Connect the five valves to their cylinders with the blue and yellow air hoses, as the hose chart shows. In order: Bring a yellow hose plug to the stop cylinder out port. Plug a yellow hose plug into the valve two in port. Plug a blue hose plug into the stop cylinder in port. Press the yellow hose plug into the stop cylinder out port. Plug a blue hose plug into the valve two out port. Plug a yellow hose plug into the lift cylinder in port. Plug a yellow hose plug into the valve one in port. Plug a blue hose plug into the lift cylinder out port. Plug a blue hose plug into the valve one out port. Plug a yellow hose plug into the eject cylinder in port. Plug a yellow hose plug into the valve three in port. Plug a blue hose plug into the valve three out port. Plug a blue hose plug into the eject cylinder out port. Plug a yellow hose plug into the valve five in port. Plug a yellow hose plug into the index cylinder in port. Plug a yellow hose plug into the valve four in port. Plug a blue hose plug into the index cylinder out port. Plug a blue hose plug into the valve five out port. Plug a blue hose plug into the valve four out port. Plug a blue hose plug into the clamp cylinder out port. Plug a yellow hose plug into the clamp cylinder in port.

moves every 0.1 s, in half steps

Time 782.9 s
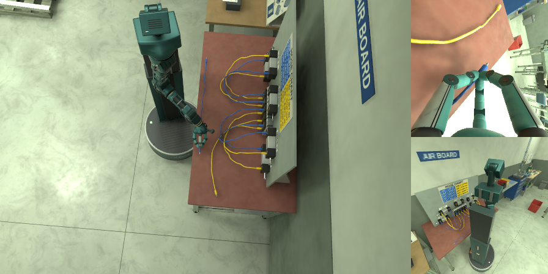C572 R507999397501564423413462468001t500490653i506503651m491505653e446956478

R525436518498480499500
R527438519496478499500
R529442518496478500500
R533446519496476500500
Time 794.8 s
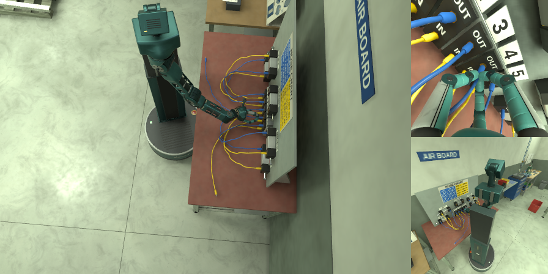C572 R601999444594533493510454412002t500489652i506503650m491505651e495948453

Rm505497498
hold
hold
hold
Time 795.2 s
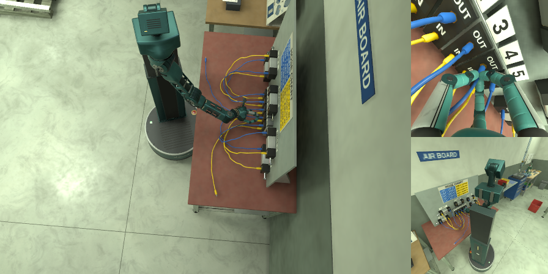C572 R601999444594533493510454412003t500490652i507504650m491505651e496947453

hold
R517494496
R517492496
hold
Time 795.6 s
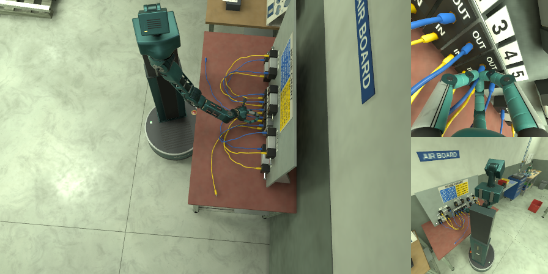C572 R601999444594534493510454412003t500490652i507504651m491505651e495948453

R517496496499500497500
hold
hold
hold
R519494495
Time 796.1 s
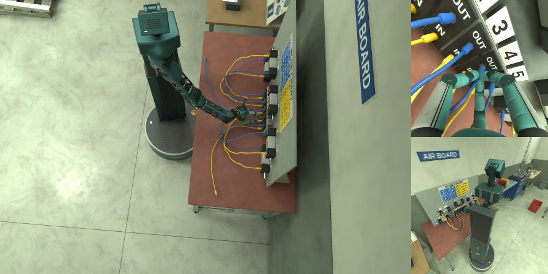C572 R601999444594533494510454412003t500490652i507504651m491505651e496947453

R523494496
hold
hold
hold
